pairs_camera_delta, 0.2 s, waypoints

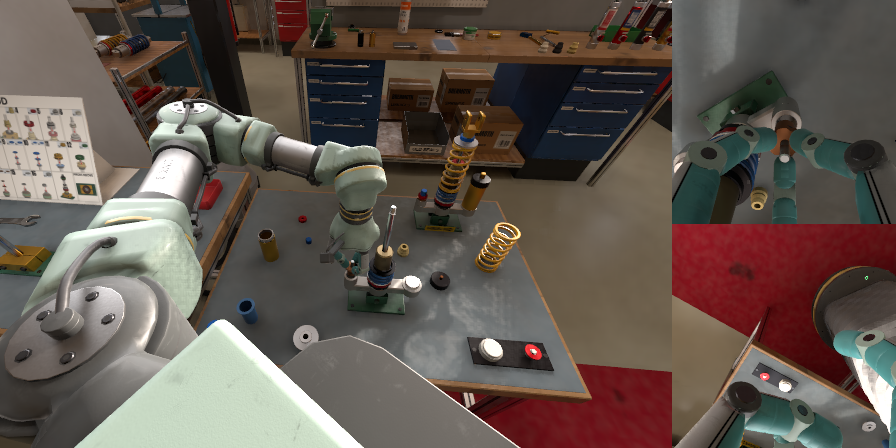R 492 214 126, 0 69 72, -100 -3 3, 71, tips 0 29 102, 44 25 147, -44 26 146. L 36 86 607, 0 69 72, -100 -6 7, 14, tips 0 14 147, 13 -7 148, -14 -8 148. Base. Head 38 46. Camera 1370, 0 -69 -72

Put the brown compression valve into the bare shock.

R: position x=+0 y=+0 z=+0 grip=+1 thumb thumb_x=+0 thumb_y=+0 thumb_z=+0 index index_x=+1 index_y=+1 index_z=+0 middle middle_x=+0 middle_y=+0 middle_z=+0 | L: position x=+0 y=+1 z=+2 grip=-14 thumb thumb_x=+0 thumb_y=-14 thumb_z=-7 index index_x=-19 index_y=+10 index_z=-12 middle middle_x=+19 middle_y=+11 middle_z=-13 | base forward=+0 left=+0 turn_left=+0.0
